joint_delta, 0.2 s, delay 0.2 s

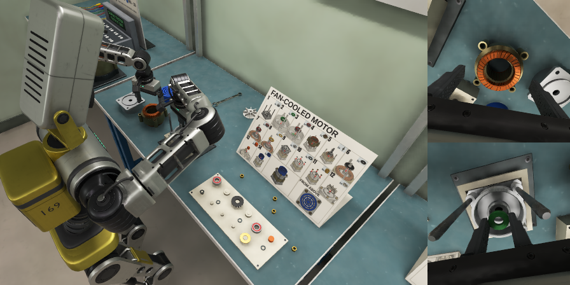R joints 103 -1 -106 75 -73 78 -106, 439 71 103, 0 0 -100, 0 100 0, 34. L joints 119 61 -124 111 100 -77 68, 411 288 104, 0 0 -100, -40 92 0, 110. Torso joints 430. Base. Camera 23 -614 863, 43 53 -73, 77 -64 0

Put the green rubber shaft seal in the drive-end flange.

R478496485502482479507494 L500500500500500500500500 B500500500
